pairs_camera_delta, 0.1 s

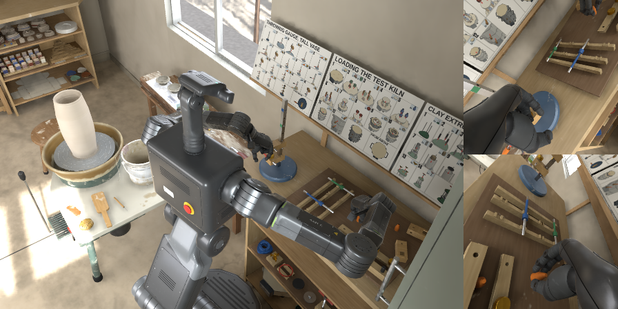R 491 244 1563, 18 69 70, -30 -64 71, 9, tips 15 35 125, 23 58 126, 6 59 126, -10 41 60, -21 40 54. L 124 17 1680, -5 72 69, -96 15 -22, 15, tips 15 -25 125, 16 -68 125, 6 -43 74, -10 -40 66, -21 -39 60. Base. Camera 1315, 0 -74 -67

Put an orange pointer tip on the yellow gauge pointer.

R: position x=-48 y=-24 z=+16 rotation rx=-0.5 ry=-4.8 rz=-3.6 grip=-9 thumb thumb_x=+0 thumb_y=+7 thumb_z=-2 index index_x=-1 index_y=-3 index_z=-1 middle middle_x=+0 middle_y=-4 middle_z=-2 ring ring_x=+0 ring_y=+0 ring_z=+0 little little_x=+0 little_y=+0 little_z=+0 | L: position x=+0 y=+0 z=+0 thumb thumb_x=+0 thumb_y=+0 thumb_z=+0 index index_x=+0 index_y=+0 index_z=+0 middle middle_x=+0 middle_y=+0 middle_z=+0 ring ring_x=+0 ring_y=-1 ring_z=-1 little little_x=+0 little_y=+0 little_z=+0 | base forward=+0 left=+0 turn_left=+0.0
